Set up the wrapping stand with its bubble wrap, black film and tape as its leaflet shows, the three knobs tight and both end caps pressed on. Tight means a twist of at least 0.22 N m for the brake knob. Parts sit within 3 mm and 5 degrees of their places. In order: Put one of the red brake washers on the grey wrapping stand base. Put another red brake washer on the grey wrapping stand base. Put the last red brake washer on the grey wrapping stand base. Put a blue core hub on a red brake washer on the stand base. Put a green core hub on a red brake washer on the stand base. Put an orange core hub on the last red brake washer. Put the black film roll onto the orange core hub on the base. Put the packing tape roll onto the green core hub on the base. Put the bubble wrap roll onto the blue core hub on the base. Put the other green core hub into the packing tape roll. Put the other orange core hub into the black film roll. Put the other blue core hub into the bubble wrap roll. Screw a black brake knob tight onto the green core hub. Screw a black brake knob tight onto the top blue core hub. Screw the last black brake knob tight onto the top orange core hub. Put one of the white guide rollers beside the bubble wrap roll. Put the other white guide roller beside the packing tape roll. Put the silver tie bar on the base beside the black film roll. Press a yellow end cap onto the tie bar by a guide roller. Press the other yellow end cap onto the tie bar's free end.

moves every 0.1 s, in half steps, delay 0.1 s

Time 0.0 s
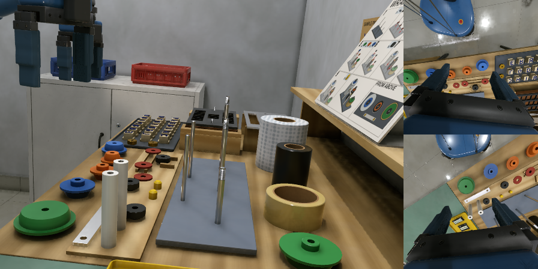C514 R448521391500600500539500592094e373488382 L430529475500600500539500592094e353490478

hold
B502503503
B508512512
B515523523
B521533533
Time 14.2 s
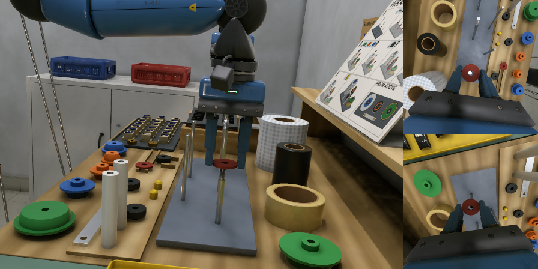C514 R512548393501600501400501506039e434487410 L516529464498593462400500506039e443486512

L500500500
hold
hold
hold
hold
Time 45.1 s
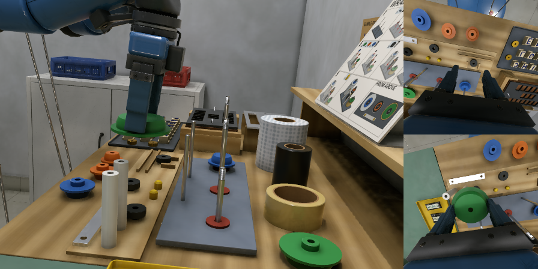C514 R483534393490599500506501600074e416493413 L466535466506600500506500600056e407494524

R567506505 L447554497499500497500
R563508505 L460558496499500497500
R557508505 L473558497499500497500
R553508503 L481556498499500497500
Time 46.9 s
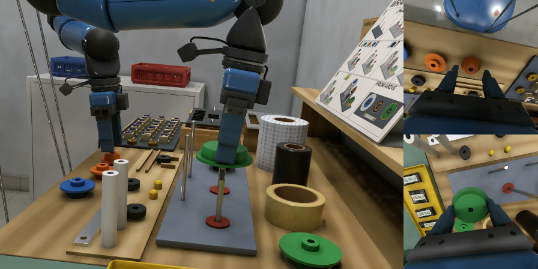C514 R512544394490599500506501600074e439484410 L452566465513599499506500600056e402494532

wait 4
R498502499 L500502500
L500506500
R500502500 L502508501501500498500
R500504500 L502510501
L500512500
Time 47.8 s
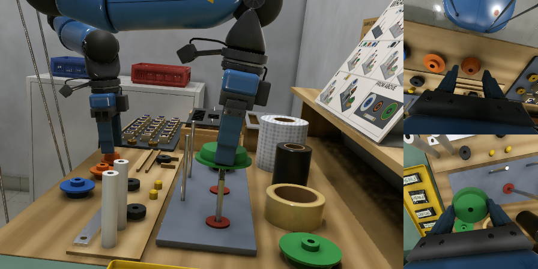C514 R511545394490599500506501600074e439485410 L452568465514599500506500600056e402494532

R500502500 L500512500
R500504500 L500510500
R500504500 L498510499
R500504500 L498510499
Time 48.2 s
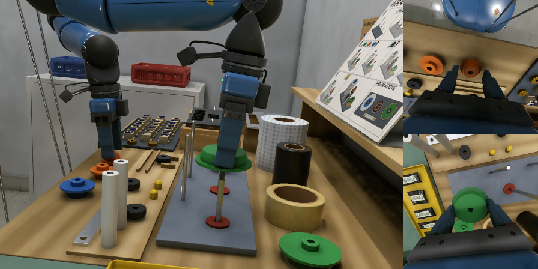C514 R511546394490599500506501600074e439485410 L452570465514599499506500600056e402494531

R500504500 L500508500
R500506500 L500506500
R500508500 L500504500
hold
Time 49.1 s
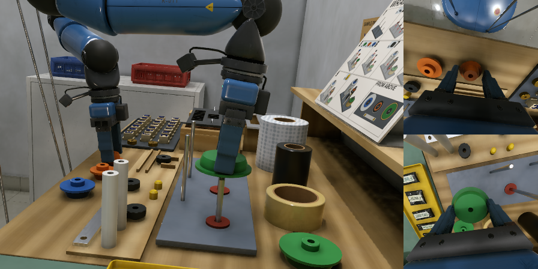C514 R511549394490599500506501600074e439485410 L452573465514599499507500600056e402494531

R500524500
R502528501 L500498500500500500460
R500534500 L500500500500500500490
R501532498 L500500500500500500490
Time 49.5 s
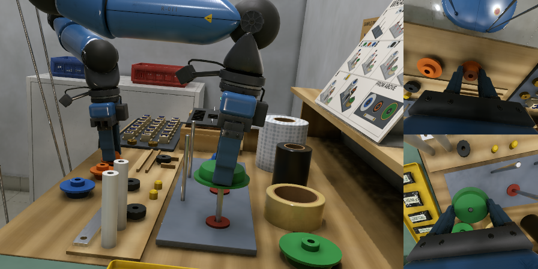C514 R511555394489599500506501600074e441484410 L452572465514599499507500600036e402494531

R498532499 L500500500500500500490
R498530499
R498530499
R498528499
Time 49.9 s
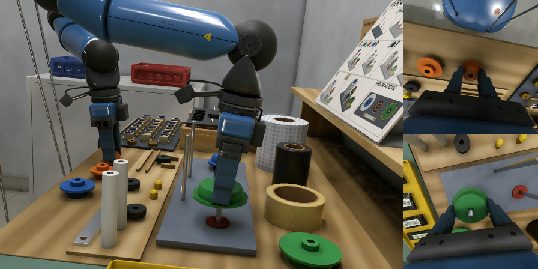C514 R511562394490599500506501600074e442483409 L452573465514599499507500600035e402494531

R498524499
R498518499
R498514499
R498510499
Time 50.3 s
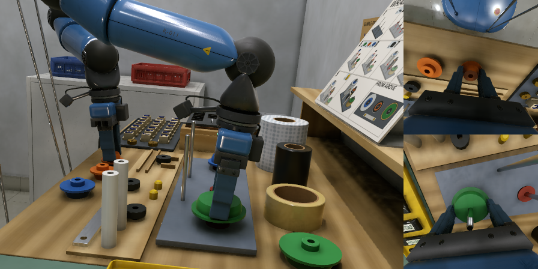C514 R511567394490599500506501600074e444482409 L452573465514599499507500600035e402494531

R498506499
hold
hold
R497500501500500500514
hold
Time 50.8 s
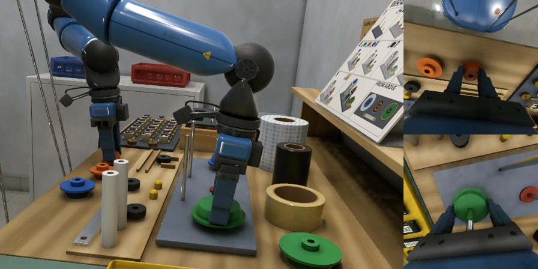C514 R511569394490599500506501600074e444482409 L452573465514599499507500600035e402494531

hold
R500498500
hold
hold
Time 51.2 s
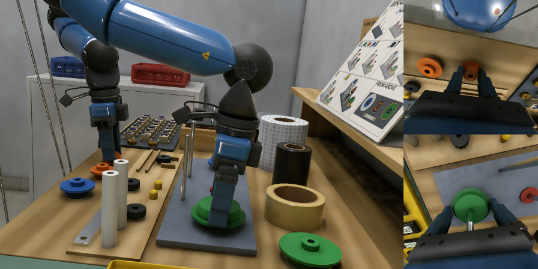C514 R511569394490599500506501600088e444482409 L452573465514599499507500600035e402494531

hold
R500500500
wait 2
R500492500 L500492500
R500482500 L500482500
R499474502 L502470501
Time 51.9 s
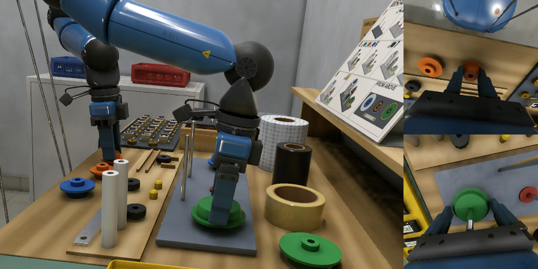C514 R511567394490599500506501600088e443482409 L452571465514599499507500600035e402494531

R499464502 L502460501
R500454500 L504450500
R501448498 L507442499
R502442494 L511436496
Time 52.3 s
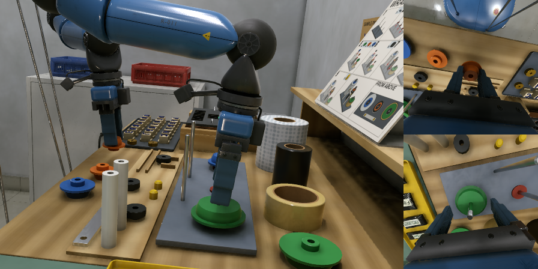C514 R511557394490600500506501600088e440484410 L453560465514599499507500600035e401494532

R505440493 L516432494
R508438492501500498500 L522426490
R509440489500500496500 L528424486
R514444482499500493500 L535424480
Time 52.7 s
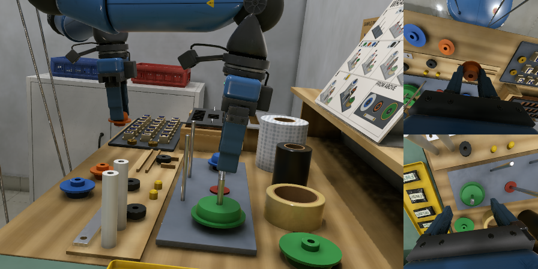C514 R513543392492600500506501600088e440484409 L458543463514599499507500600035e404494529

R522452475499500491460 L541430476
R532466470500500489460 L556442470
R543480471499500487460 L568458464
R546488474499500487500 L574468460
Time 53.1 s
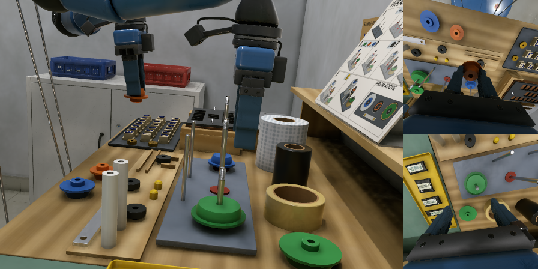C514 R520535386501600499506501600085e443482407 L470530457514599499507500600035e413494517

R545494480499500487460 L575476458
R541496485500500485470 L572480459
R535496489498500484500 L569482460
R528496490497500486500 L566486459
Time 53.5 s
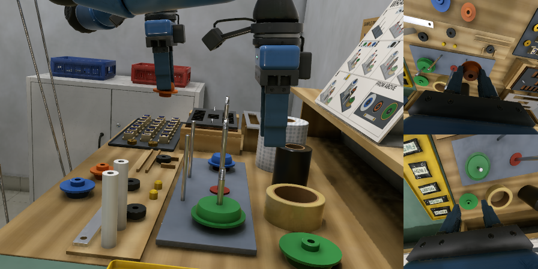C514 R529534383512599499506500600041e446480405 L486526447514599500507499600035e426489504

R523498492499500487500 L563492460
R518498495500500489500 L559496460
R511500496499500491500 L555498463
R505500498 L552498466
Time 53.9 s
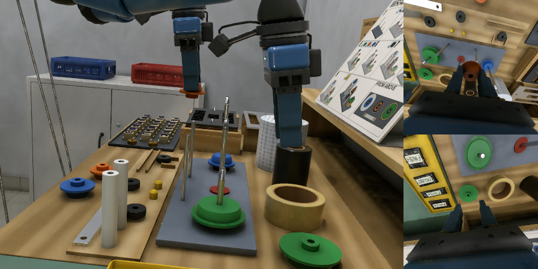C514 R533534381520598498506500600040e445481404 L500525438514599500507499600035e437483494

R503500499499500497500 L547500468
R500498500 L540502472
L534506476
L528510480
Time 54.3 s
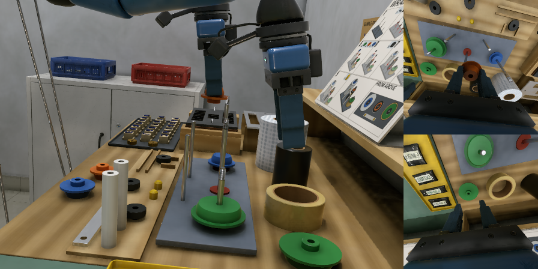C514 R534534381521598498507501600040e445481404 L510526432514599500507499600035e445477488

L522512483
L516514487
L509516493
L506512496
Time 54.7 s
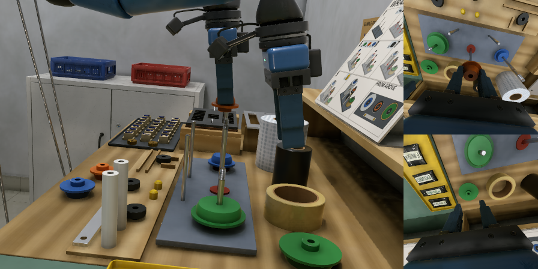C514 R534534381521598498507501600040e445481404 L514530429514599499507500600035e448473485

L503508499
hold
hold
hold
hold
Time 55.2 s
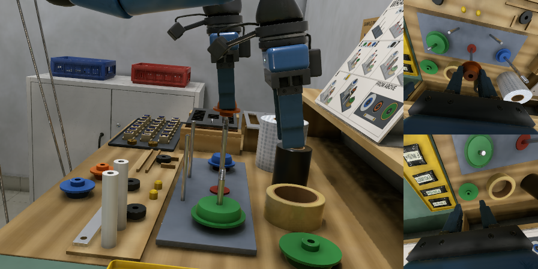C514 R534534381521598498506501600040e445481404 L514531429514599499507500600035e448473485

L500500500
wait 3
L500500500
hold
L502502501
L502504501
L500504500
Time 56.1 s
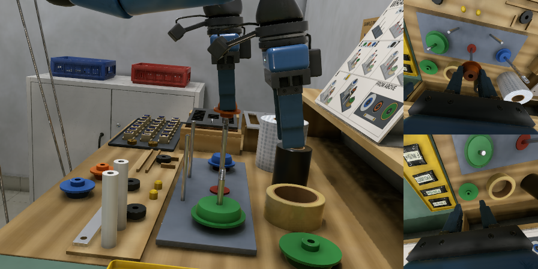C514 R533534381521598498506501600040e445481404 L514531429514599499507500600035e448473485

L501504498
L500504500
L498504499
L498506499
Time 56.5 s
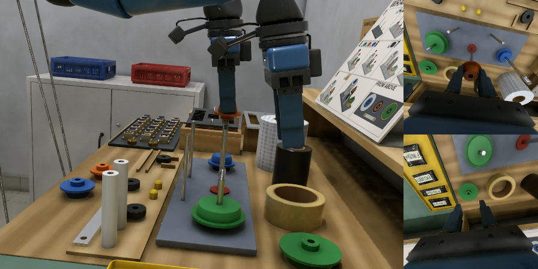C514 R533534381521598498507501600040e445481404 L514533428514599499507500600035e448473484

L500504500
L500504500
L500506500
L500506500
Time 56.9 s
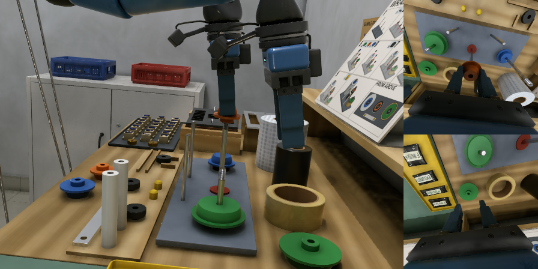C514 R533534381521598498506501600040e445481404 L514534428514599499507500600035e449472484

L500506500
hold
hold
hold
L497504501
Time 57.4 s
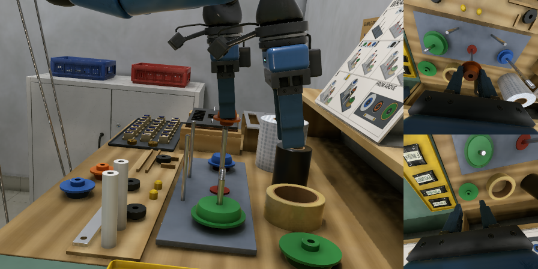C514 R533534381521598498506501600040e445481404 L514535428514599499507500600035e449472484

L497512501
L499520502
L500524500
L500528500
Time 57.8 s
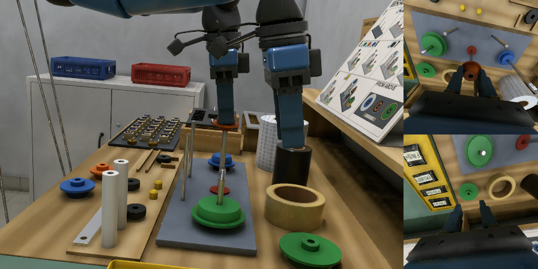C514 R533534381521598498507501600040e445481404 L514540429514599499507500600035e449472484

L501532498
L501534498
L500534500
L499532502
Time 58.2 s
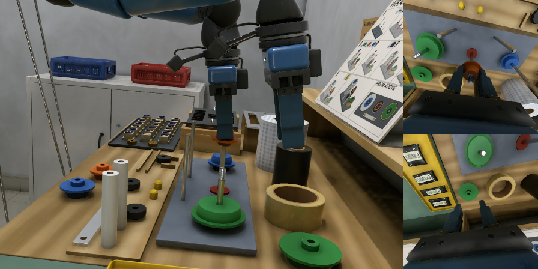C514 R533534381521598498506501600040e445481404 L514547428514599499507500600035e450471483

L500530500
L500528500
L500524500
L499520502
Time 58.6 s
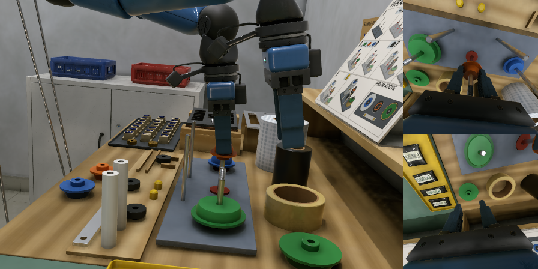C514 R534534381521598498507501600040e445481404 L514553429514599499507500600035e452468481

L499516502
L500512500
L500506500
L500502500
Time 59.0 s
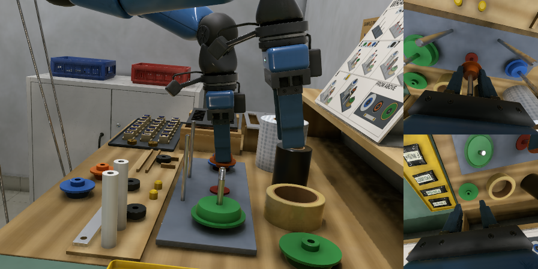C514 R533534381521598498507501600040e445481404 L514556429514599499507500600035e453466480

hold
hold
L500500500500500500518
hold
hold
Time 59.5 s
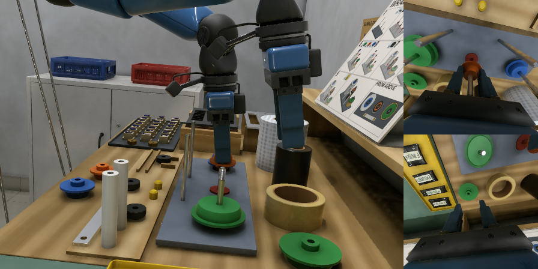C514 R533534381521598498507501600040e445481404 L514557429514599499507500600035e454466480

hold
hold
hold
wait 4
L500490500
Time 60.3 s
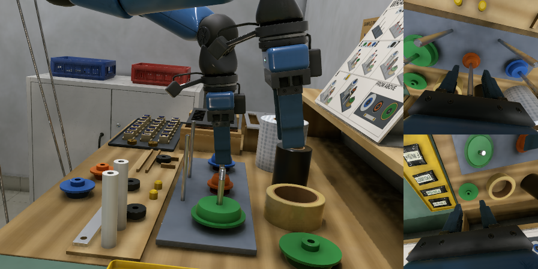C514 R533534381521598498506501600040e445481404 L514557429514599499507500600053e454466480

L500480500
L500468500
L500456500
L504444502
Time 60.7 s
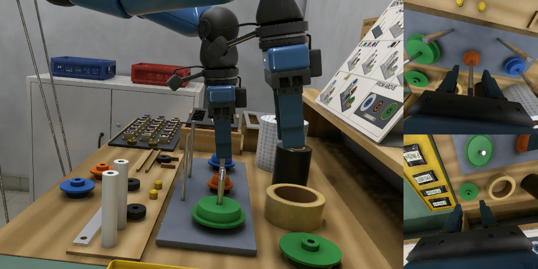C514 R534534381521598498506501600040e445481404 L515551428514599499507500600053e451470482

L504436506
R503498503 L506428507
R505496509 L507426509
R509494515 L515424511501498498500
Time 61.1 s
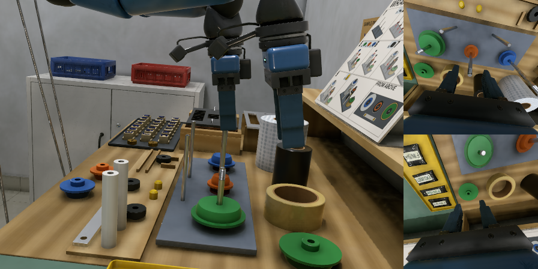C514 R534534382521598498506501600040e445481405 L516536430514599499507500600053e449472485

R512492518 L522424514500498496540
R513490521 L536434522500500496500
R516488524 L550446530500500496500
R519486528 L561460531501500494500
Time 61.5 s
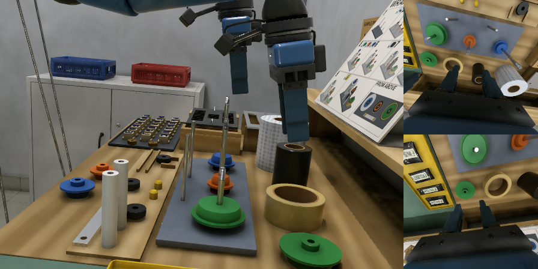C514 R537532386521598498507501600040e448479406 L522521434517598499506500600053e453471486

R520486530 L566474528501500492500
R520488530 L567482527499500491500
R519490528 L561486524499500491500
R518488525 L556490522499500491500
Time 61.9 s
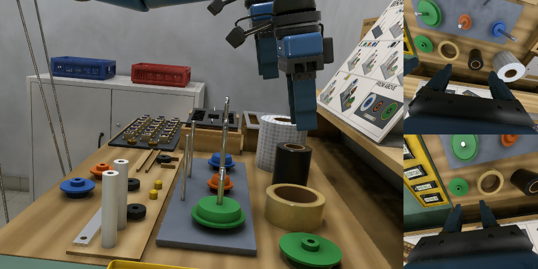C514 R541529392521598498507501600040e451477408 L537515440523597499506500600094e460466487

R517488522 L551492518499500491500
R513490521 L546492515499500491500
R511492520 L540492513499500491500
R509492515 L533494510499500493500
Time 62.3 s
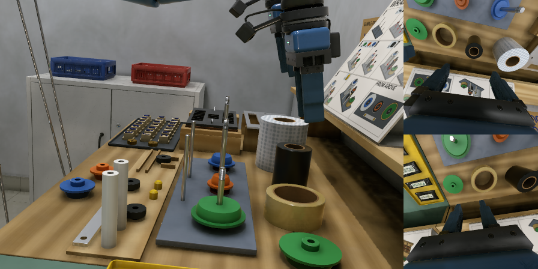C514 R545527397521598498506501600040e454476410 L548513444529596498506500600093e464462488

R507494509 L525498508499500493500
R505496509 L517496505499500493500
R503496508503500499500 L512496503500500496500
hold
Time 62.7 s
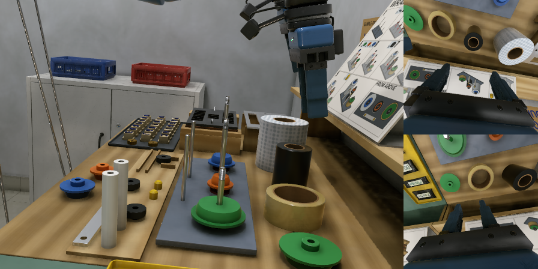C514 R546526400521598498507500600040e455475411 L553513445534594498506500600093e466461489

R500498500500500500500 L501498498501500498500
hold
hold
R498500499 L499500502
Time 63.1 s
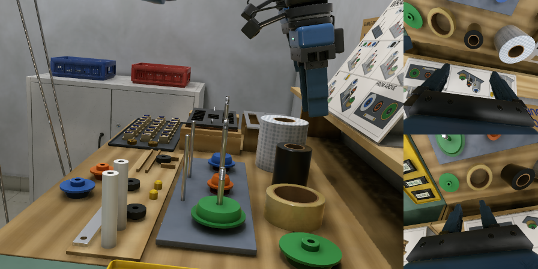C514 R546526400521598499507500600040e455475411 L554512445535594498506500600093e466461489

R498506499e500508500 L499506502e499508502
R500518500e500520500 L500518500e500520500
R500532500e500534500 L500532500e500534500
R500542500e500542500 L500542500e500542500
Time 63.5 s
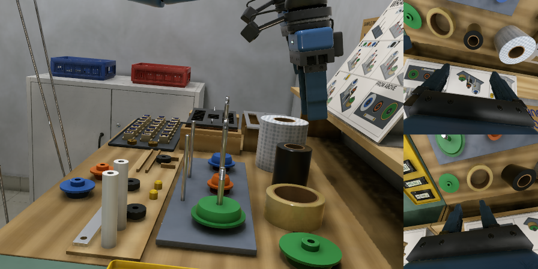C514 R546529400521598499507500600040e455479411 L554516445535594498506500600093e466466489

R500552500e498544499 L500552500e499544502
R500552500e500542500 L500552500e500542500
R500544500e500540500 L500544500e500542500
R499538502e500542500 L498538499e500542500
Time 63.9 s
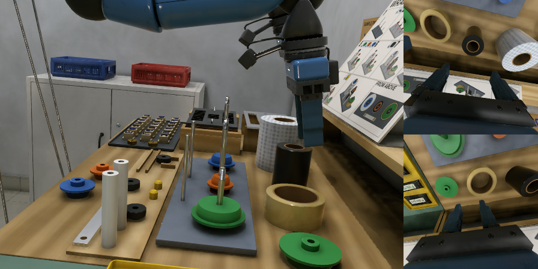C514 R546540400521598499507500600040e455488411 L554527445535594498506500600093e465475489

R497540501e500542500 L498540499e500542500
R498540499e500542500 L500540500e500542500
R500540500e500542500 L500540500e499542502
R500540500e500542500 L500540500e499542502
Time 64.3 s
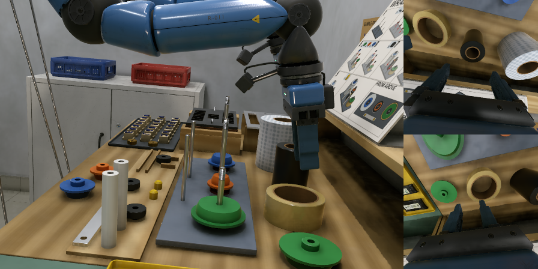C514 R546549400521598499507500600040e455498411 L554536445535594498506500600093e465485489

R500540500e500540500 L499540502e499542502
R500540500e500540500 L499540502e499540502
R500534500e500540500 L500534500e500540500
R500524500e500538500 L498524499e500538500
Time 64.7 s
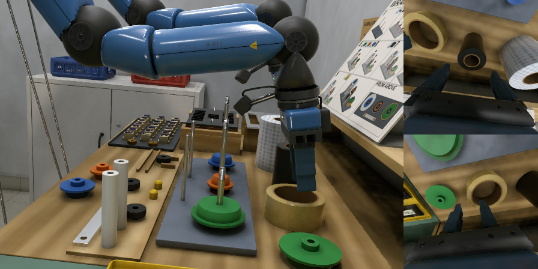C514 R546559400521598499507500600040e455507411 L554545446535594498506500600093e465494489

R500510500 L498510499
hold
hold
hold
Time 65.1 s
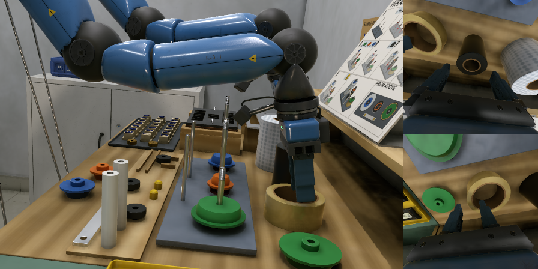C514 R546561400521598499507500600040e455509411 L554547445535594498506500600093e465496489

hold
R499506502 L500506500
R499510502 L500512500
R497514501 L502516501
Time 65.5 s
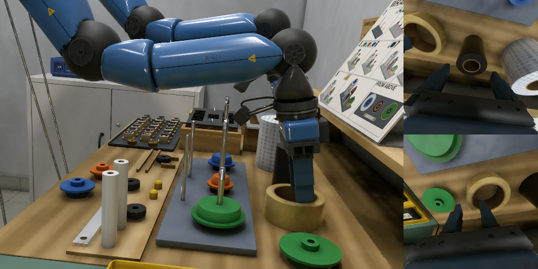C514 R546562400521598499507500600040e455510411 L554549445535594498506500600093e465496489

R498518499 L502520501
R498520499 L500524500
R497520501500500500494 L500526500
R497522501 L500526500
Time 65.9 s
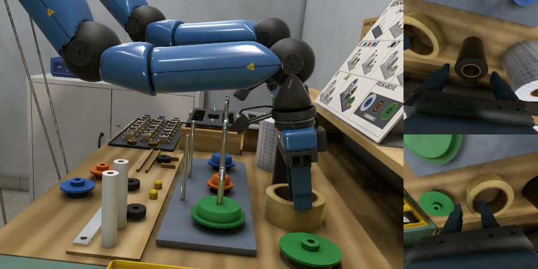C514 R546566400521598499507500600040e455510411 L554553445535594498506500600093e466496489

R497520501 L501524503
R500516500498500499504 L502520501
R500514500 L500518500
R499508502 L500512500
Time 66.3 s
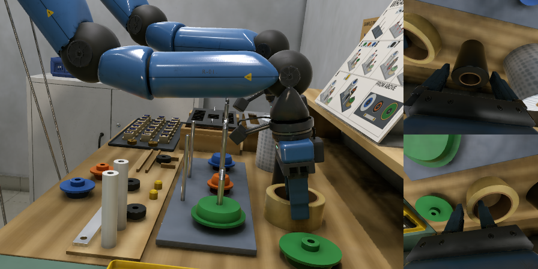C514 R546570400521598498507501600034e454510411 L554558445535594498506500600093e466495488

R499504502 L500506500
L500502500
R500500500
hold
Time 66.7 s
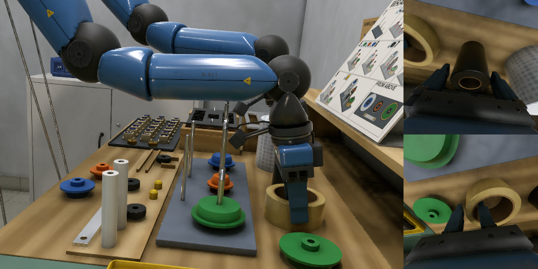C514 R546571400521598498507501600034e454510411 L554560445535594498506500600093e466495488

hold
R498500499500500500466 L497500501499500502460
L497500501499500502460
L500500500500500500460
hold
L500498500500500500460
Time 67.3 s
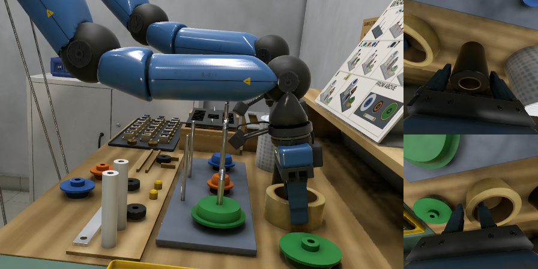C514 R546571400521598498507501600024e454510411 L554560446534594498506500600078e467495488

L500498500500500500490
R500500500 L500498500498500499490
L500498500498500499490
hold
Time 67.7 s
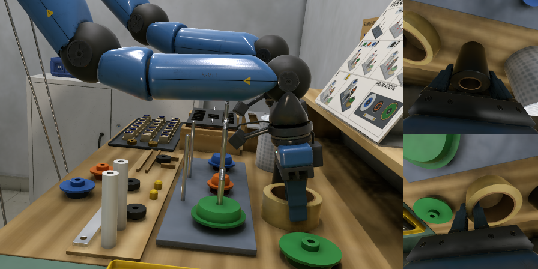C514 R546571400521598498506500600017e454510411 L554560446534594497506501600078e466495489

hold
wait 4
R500496500 L500492500
R500488500 L500484500
R499478502 L500474500
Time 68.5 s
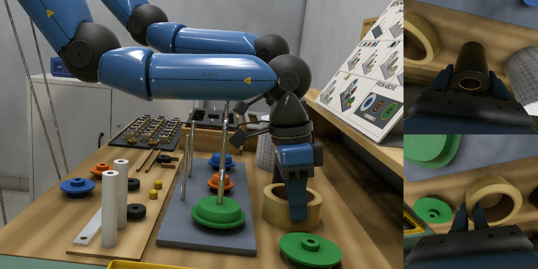C514 R546570400521598498507501600017e454510411 L554559446534594497506501600078e466495489

R499470502 L497464501
R497464501 L496454500
R499456502 L496448500
R497450501 L498440499
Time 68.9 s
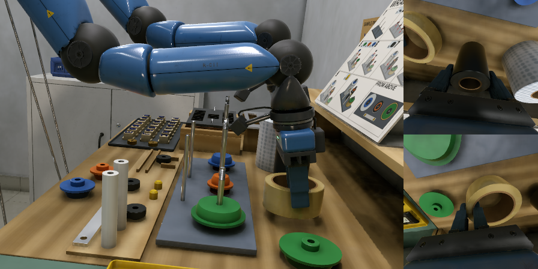C514 R546561400521598498507501600017e454510411 L554548446534594497506501600078e466496489

R496446498 L498436499
R493446497 L494432498
R491444496 L491430496
R487444494 L487428494
